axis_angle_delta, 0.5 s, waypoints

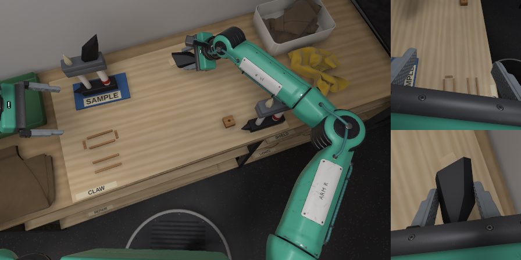R 747 -41 217, 24 61 -76, 91 14 40, 51. L 487 292 346, 23 -76 -61, -97 -20 -12, 110. Base. Camera 213 -83 1002, 33 1 -94, 3 -100 0

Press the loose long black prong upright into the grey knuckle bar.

right position: -8.0 -13.2 9.2; rotation: -0.25 -0.81 0.53 33.9; gripper: 4.1
left position: 0.0 0.0 0.0
base: 0.0 0.0 0.0
